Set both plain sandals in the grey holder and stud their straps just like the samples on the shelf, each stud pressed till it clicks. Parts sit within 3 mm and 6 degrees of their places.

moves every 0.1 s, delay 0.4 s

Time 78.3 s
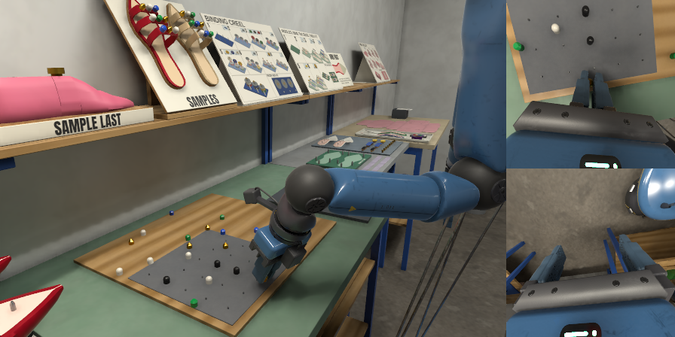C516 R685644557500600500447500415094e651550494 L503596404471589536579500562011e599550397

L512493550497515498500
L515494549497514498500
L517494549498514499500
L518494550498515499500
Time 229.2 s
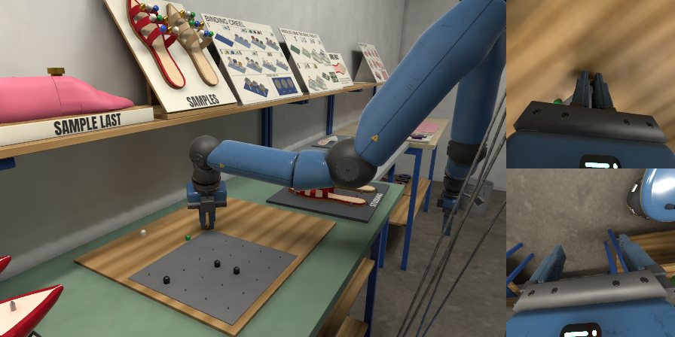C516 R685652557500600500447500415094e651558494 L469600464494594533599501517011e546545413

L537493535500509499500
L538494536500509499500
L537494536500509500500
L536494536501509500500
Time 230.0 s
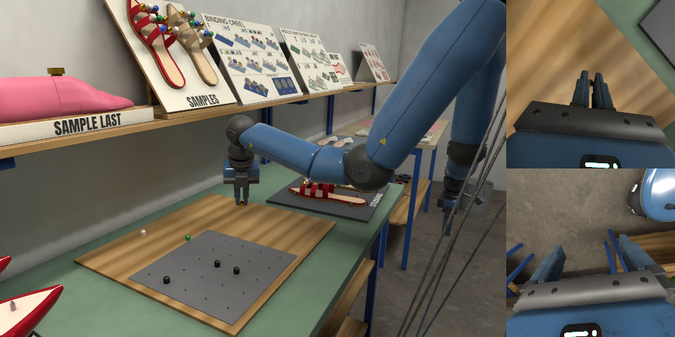C516 R685652557500600500447500415094e651558494 L496592490500594534600501497011e558549420

L536494536501509500500
L535495537501509500500
L535495538500509499500
L536495538500509499500
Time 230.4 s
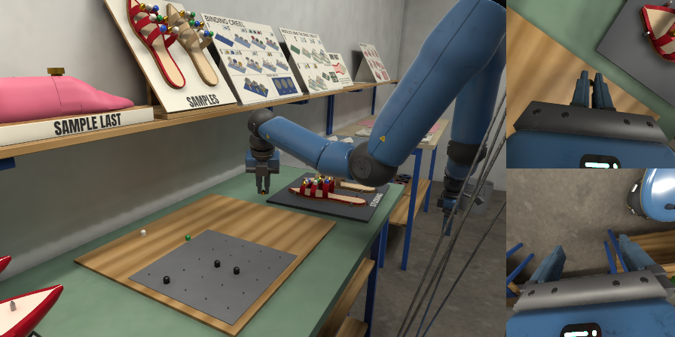C516 R686652557500600500447500415094e651558494 L511590504504594533599501486011e562548427

L538495537500509500500
L538495536501509500500
L538495535501509500500
L538496535500509500500
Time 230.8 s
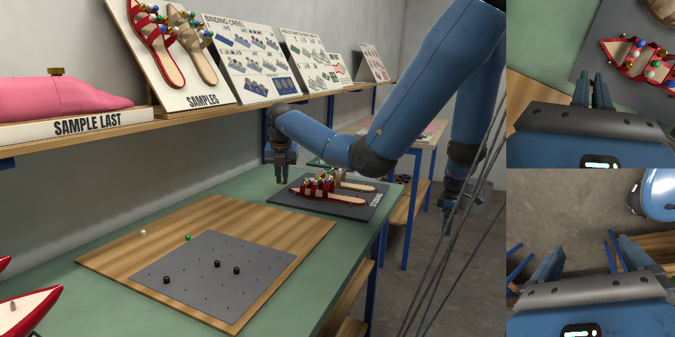C516 R686652557500600500447500415094e651558494 L528588522510594532596500470011e564544436

L536497535500509500500
L533497533501507500500
L529499528501505500500
L519505518500503500500
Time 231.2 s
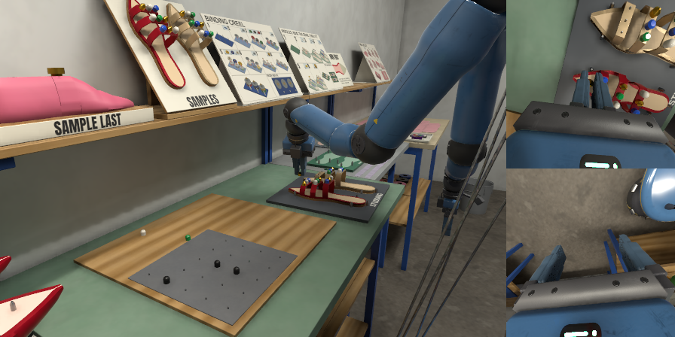C516 R686652557500600500447500415094e651558494 L545586538514594531591500458011e568539447

L509511508
L503509502
hold
hold
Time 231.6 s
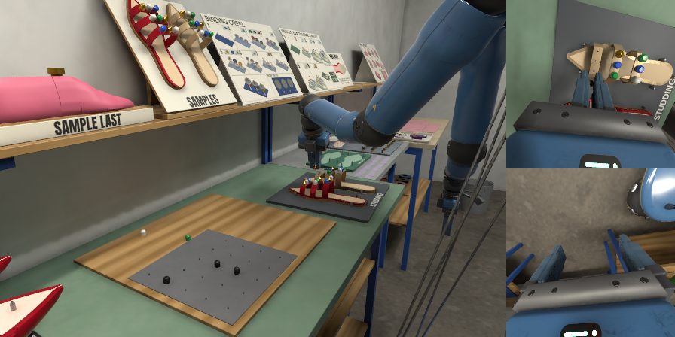C516 R686652557500600500447500415094e651558494 L557587550516594529587501450011e571532456

hold
hold
hold
L499499499
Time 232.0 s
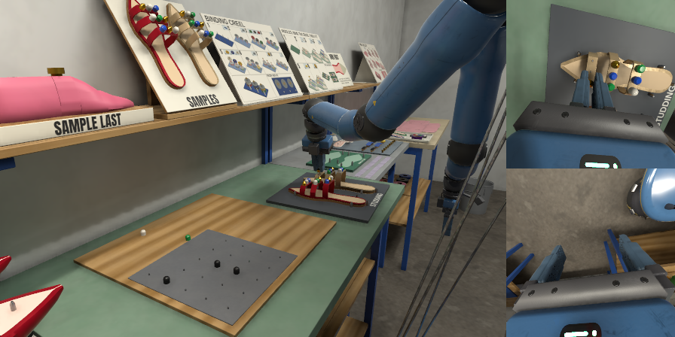C516 R686652557500600500447500415094e651558494 L558589551516594529587500450011e571532457

hold
hold
L500499500
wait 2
L500503500
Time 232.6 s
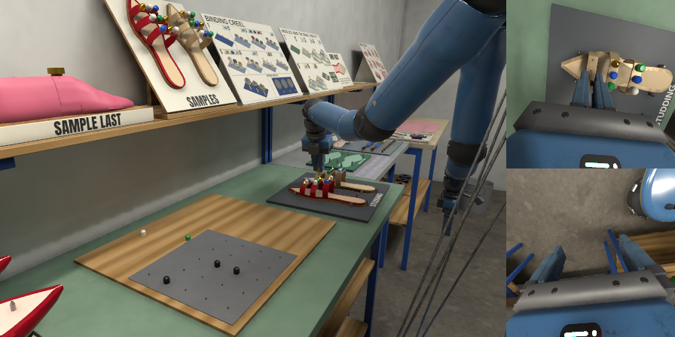C516 R686652557500600500447500415094e651558494 L558589550516594529587500450011e571532457

L501505500
L501506500
L501507499
L500506499
L500504500
hold
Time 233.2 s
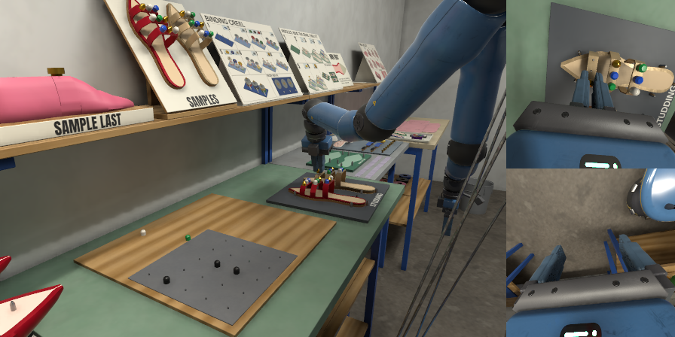C516 R686652557500600500447500415094e651558494 L558590551516594529587501450011e571532457

hold
L500501501
L499499501
hold
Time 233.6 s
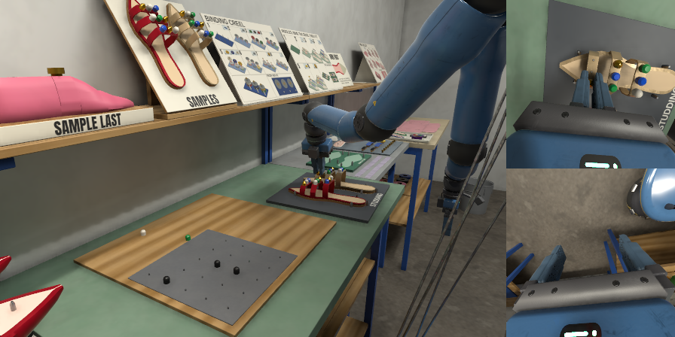C516 R686652557500600500447500415094e651558494 L558592550516594530587501450011e571532457

hold
hold
L500499500
L500499500500500500515
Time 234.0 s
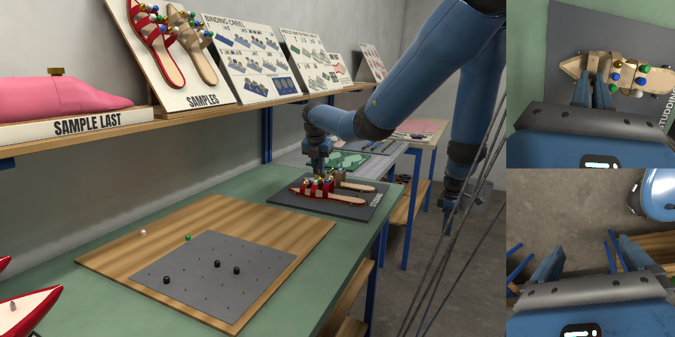C516 R686652557500600500447500415094e651558494 L558592551516594529587500450011e571531457

L500499500500500500514
hold
hold
L500498499
L497489497
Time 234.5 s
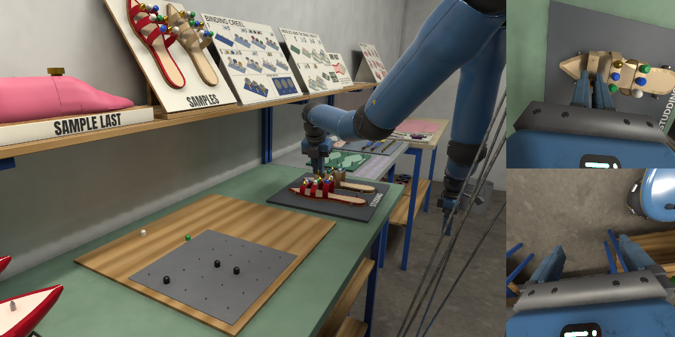C516 R686652557500600500447500415094e651558494 L558592551516594529587500450025e571531457

L492481493
L479484484501497499500
L467493475502493499500
L459500469502489499500
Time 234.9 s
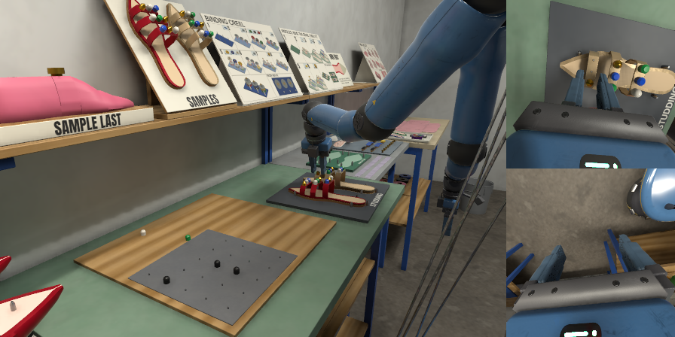C516 R686652557500600500447500415094e651558494 L557590550516594529587500450025e571532457

L455502468503486498500
L454503469503484499500
L454503470503483499500
L455503470503483499500
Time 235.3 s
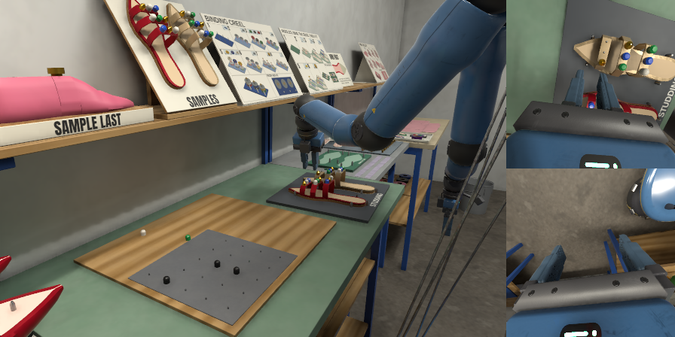C516 R686652557500600500447500415094e651558495 L544586541514593533591501459025e567538448

L455504468503484500500
L454504469504484500500
L453503470504484500500
L454503469503484500500
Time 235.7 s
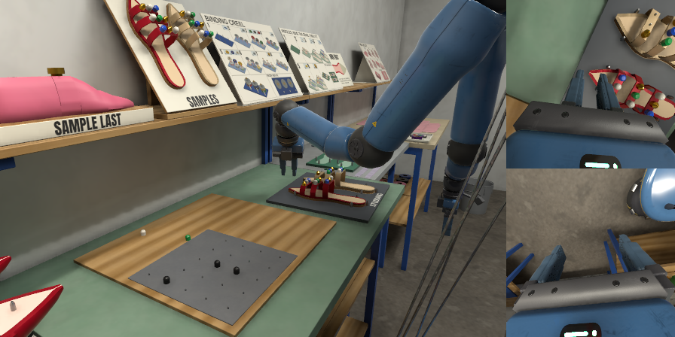C516 R686652557500600500447500415094e651558494 L522587526506591541599500486025e563544437

L454503468503483501500
L456503467503483501500
L457502467504483501500
L456503467504484502500
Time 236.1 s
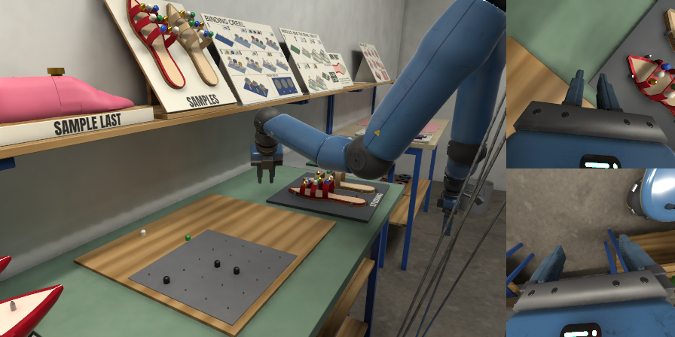C516 R686652557500600500447500415094e651558495 L504588513497589546600500507025e559547428

L454504466503484502500
L454505466503483501500
L455505467503483502500
L455505467503484503500
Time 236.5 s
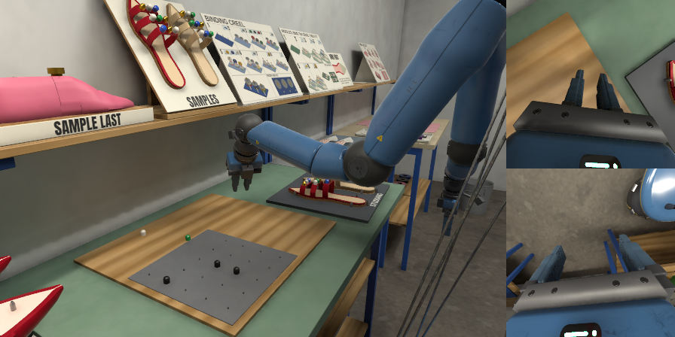C516 R686652557500600500447500415094e651558495 L484590499483586549595500532025e556548421

L454504466503484503500
L455504466502483502500
L457504467502483502500
L456503467502483503500
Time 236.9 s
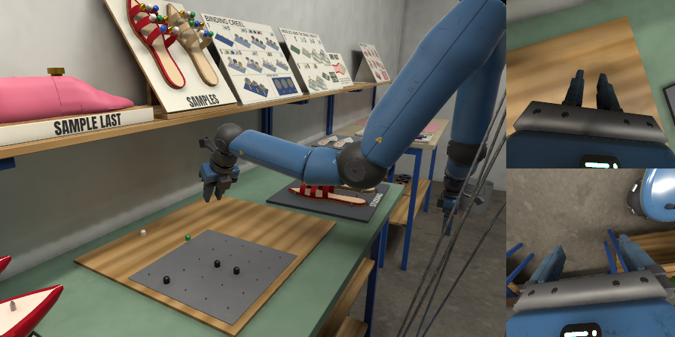C516 R686652557500600500447500415094e651558494 L464592484469583547584500555025e551547417

L456503466502484503500
L457502468502485503500
L462503472502486503500
L473504480501490503500
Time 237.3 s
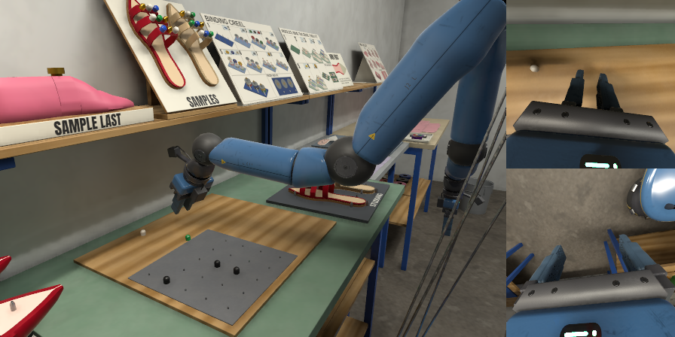C516 R686652557500600500447500415094e651558494 L442594468454580539565500576025e544544414

L484505489500495502500
L493503495
hold
hold
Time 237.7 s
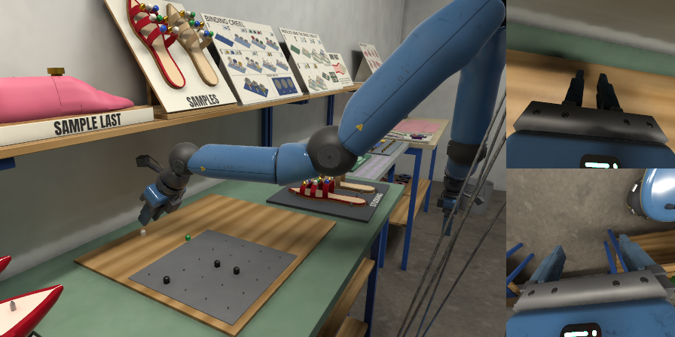C516 R685652557500600500447500415094e651558494 L427596457445577533551500586025e535538413

hold
hold
L500506500
L500510499
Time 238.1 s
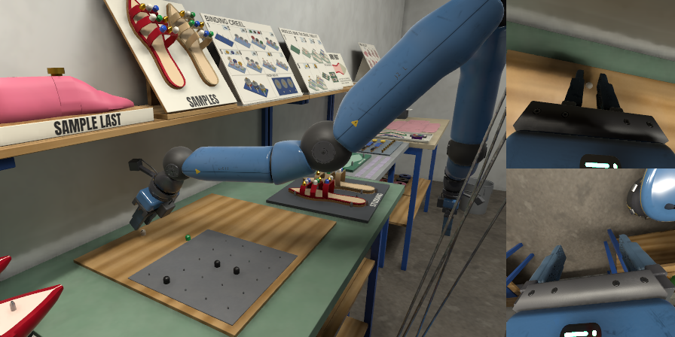C516 R686652557500600500447500415094e651558494 L426596456444577532550500587025e534537413

L500511499
L500509500
L500505500
hold
hold
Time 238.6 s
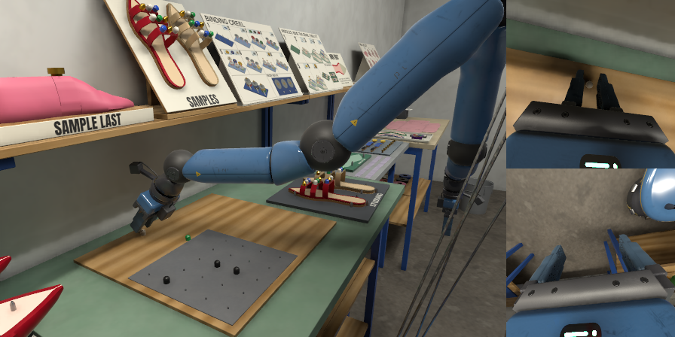C516 R686652557500600500447500415094e651558494 L426599456444577532550500587025e533536413

L500500500500500500475
hold
hold
hold
hold
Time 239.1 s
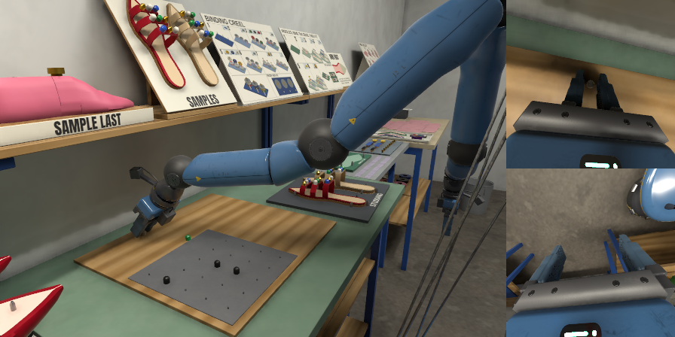C516 R686652557500600500447500415094e651558494 L426602456444577532550500586025e532536413

hold
L501498501
L505490503
L511482508
L523484518500504500500
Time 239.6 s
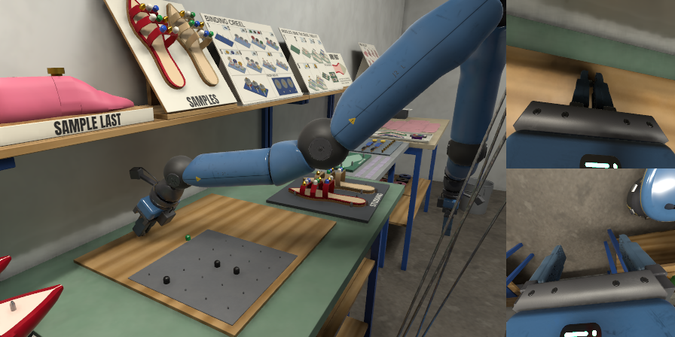C516 R686652557500600500447500415094e651558494 L426602456444577532550500586012e532536413

L534491528500509500500
L543495534500514500500
L546495537500516500500
L546495537500517499500
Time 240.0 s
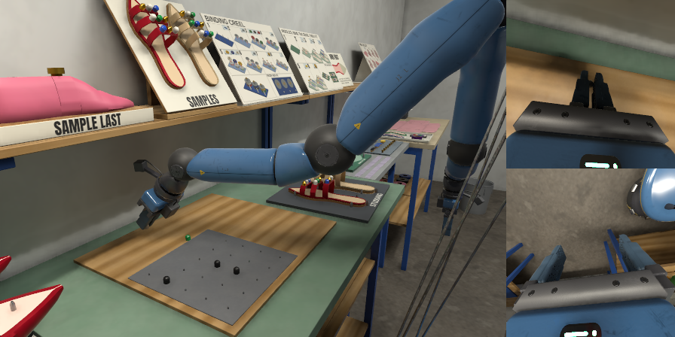C516 R685652557500600500447500415094e651558494 L433596462446577534554500584012e538540414

L546495537500517499500
L546496536501517500500
L546497535501517500500
L546496535500517500500
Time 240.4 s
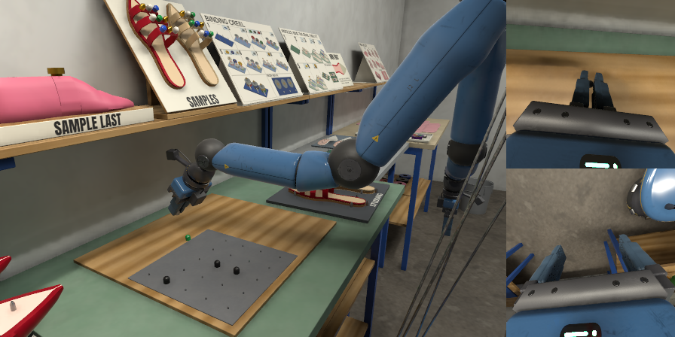C516 R686652557500600500447500415094e651558494 L451594475454577544570501572012e550547414

L546496536500517500500
L545496535500517499500
L545496533500517499500
L545496533500517500500
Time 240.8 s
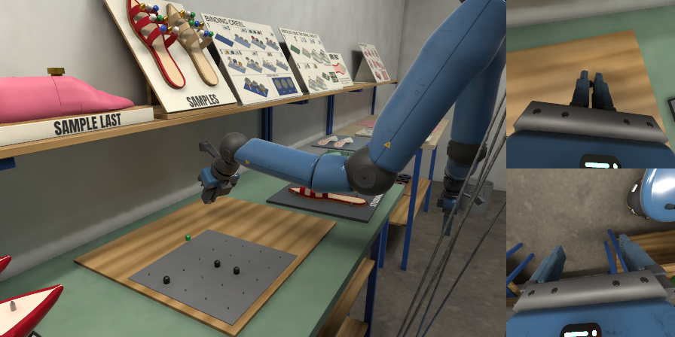C516 R686652557500600500447500415094e651558494 L474591493468577555587501549012e558550415

L546495534501517500500
L547494536501517499500
L547493537500517499500
L547494536500517500500
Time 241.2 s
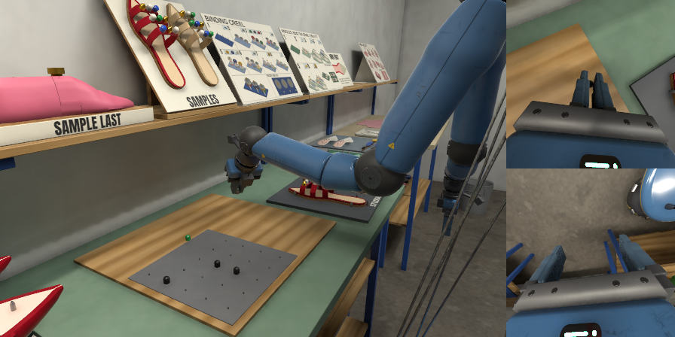C516 R685652557500600500447500415094e651558494 L491590506481577561596501529012e563551418

L547496535500516500500
L547497533500516500500
L547496532500517500500
L547496531500517499500
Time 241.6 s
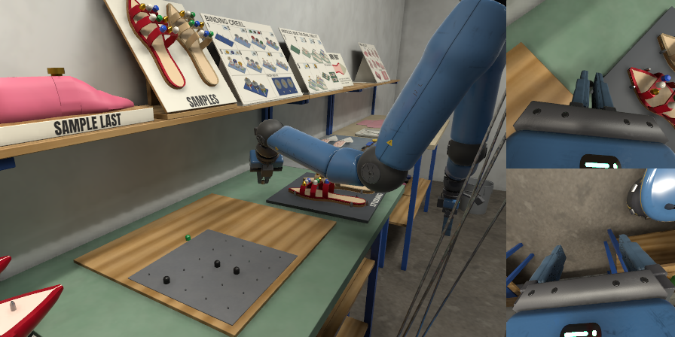C516 R686652557500600500447500415094e651558494 L512588522497577564600501503012e565550424

L547496532500517499500
L547496533500517500500
L545496533501516500500
L542495530501514499500
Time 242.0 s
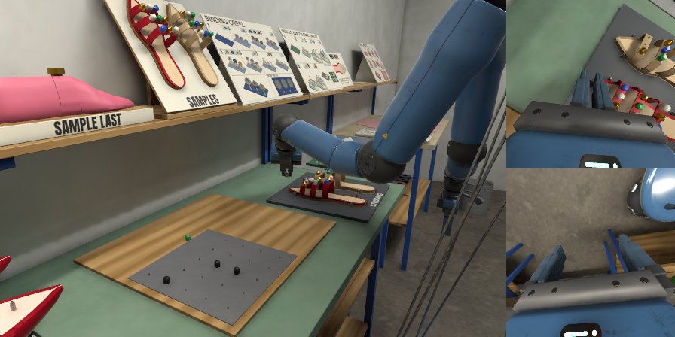C516 R686652557500600500447500415094e651558494 L535586538516577562597500475012e567547432

L538497525500512500500
L526504517500507500500
L514511509
L504509503
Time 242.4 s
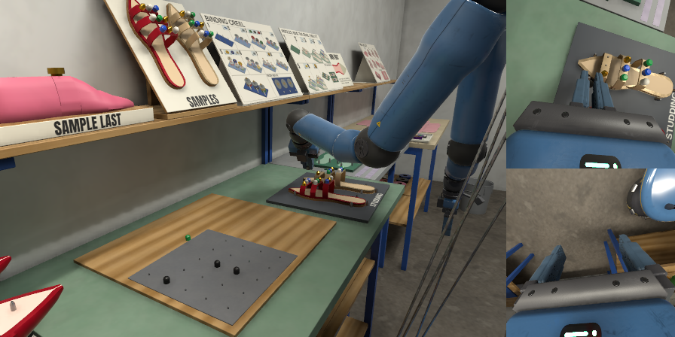C516 R686652557500600500447500415094e651558494 L553585550528577558590500455012e568541443

hold
hold
hold
L501503499
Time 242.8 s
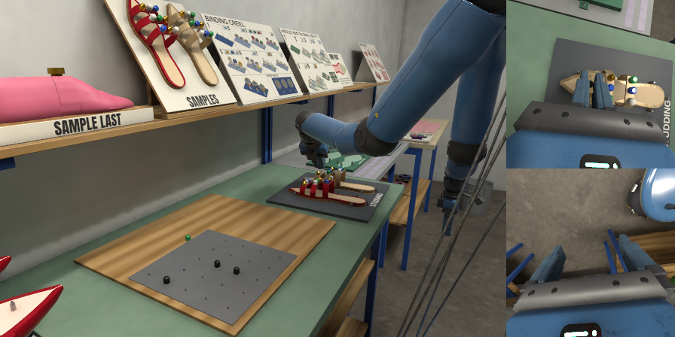C516 R686652557500600500447500415094e651558494 L560588556532577556587500450012e570538448

L502507498
L501508498
L499507499
L499506500
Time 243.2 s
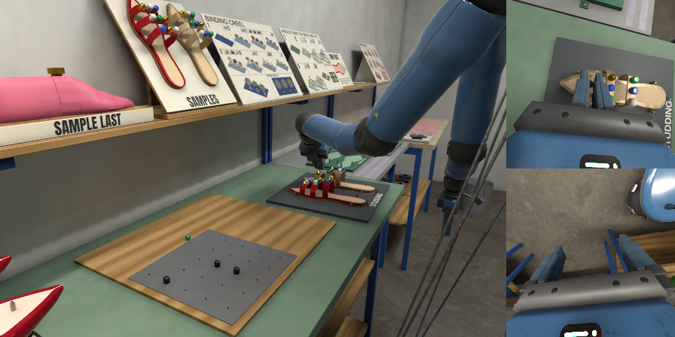C516 R686652557500600500447500415094e651558494 L560588555532577556587500450012e570539448

L500505500
hold
hold
L500503499
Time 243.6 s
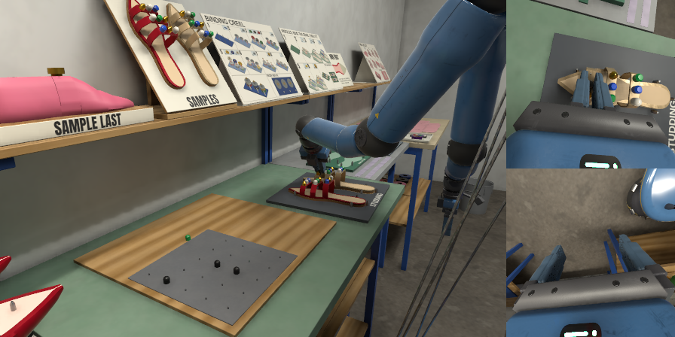C516 R686652557500600500447500415094e651558494 L560591555532576556587500450012e570539448

L500501499
hold
hold
L500501499500500500515
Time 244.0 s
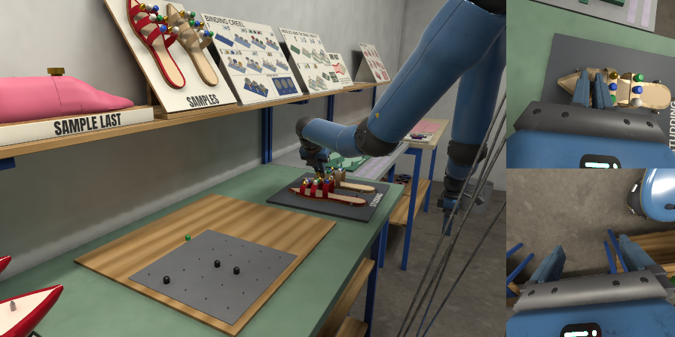C516 R686652557500600500447500415094e651558494 L560591555532576556587501450012e570539448

L500501499500500500513
hold
hold
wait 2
L500497500
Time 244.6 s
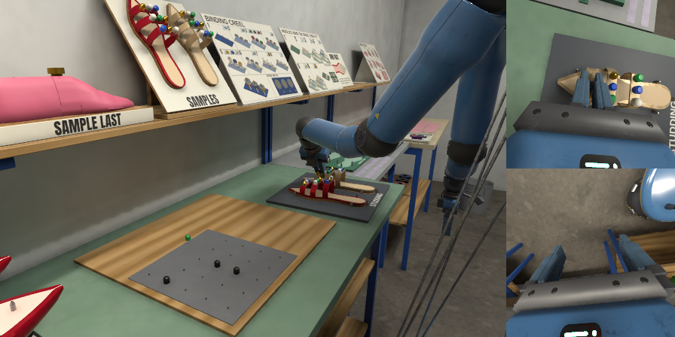C516 R686652557500600500447500415094e651558494 L560591555532576556587500450017e570539448

L498488498
L494480494
L484483483499498500500
L473491471499495500500
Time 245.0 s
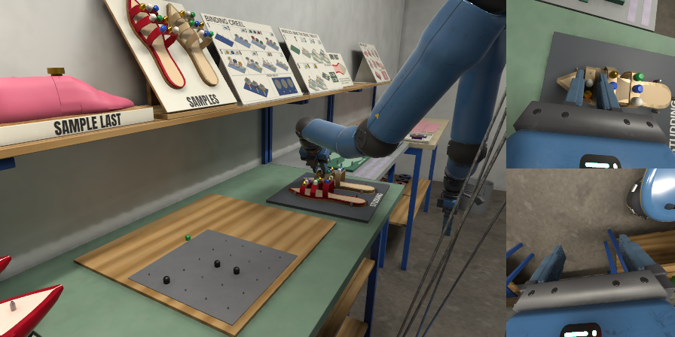C516 R685652557500600500447500415094e651558494 L560591555532577556587500450025e570539447

L465498464499491501500
L461502462498488501500
L460504462498486500500
L461505462498486501500
